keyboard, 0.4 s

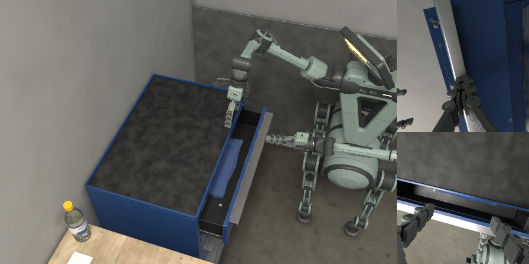R 86 1220 1138, -12 99 -11, 32 15 94, 105. L 255 1416 1183, -93 17 33, 17 98 -6, 0. Camera 1535, -3 75 66, 100 4 0

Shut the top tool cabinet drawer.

R> w1 L> a70 w24
